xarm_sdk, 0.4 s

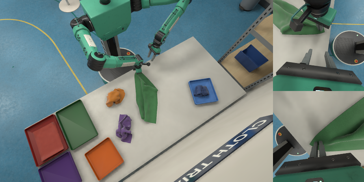R 475 20 796, 1 0 -100, 94 -35 0, 6. L 454 164 892, 15 -47 -87, -99 0 -17, 45. Base. Camera 1023 -315 2015, -31 17 -94, 53 85 -1
right.set_servo_cartesian([474.6, 19.6, 796.1, 179.7, -0.1, 69.4])
right.set_gripper_position(46)
left.set_servo_cartesian([453.8, 164.2, 891.6, -168.9, -27.3, -95.2])
left.set_gripper_position(348)
base.move(0.0, 0.0, 0.0)

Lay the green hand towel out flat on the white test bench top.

right.set_servo_cartesian([428.1, 33.5, 794.4, 180.2, -0.1, 68.5])
right.set_gripper_position(62)
left.set_servo_cartesian([453.8, 164.5, 891.6, -168.9, -27.3, -95.2])
